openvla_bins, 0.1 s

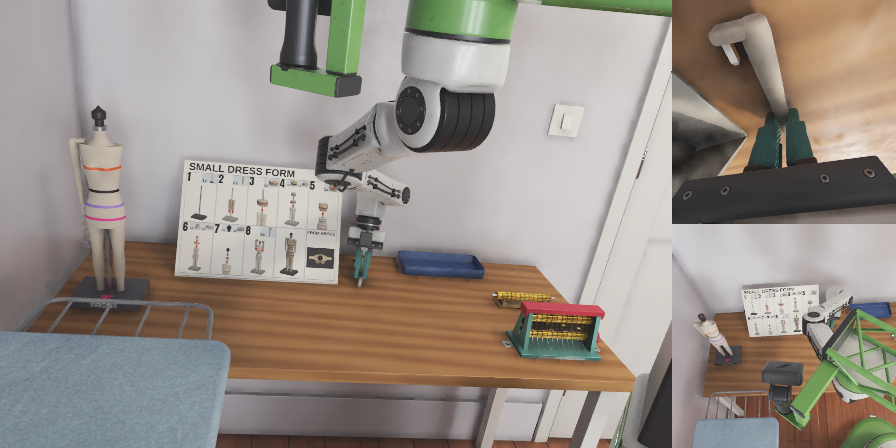R 66 134 1419, -15 99 1, 99 15 -8, 12. Base. Camera 683, 10 -92 -38

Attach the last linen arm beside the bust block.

129 117 123 128 128 128 1 128 128 128
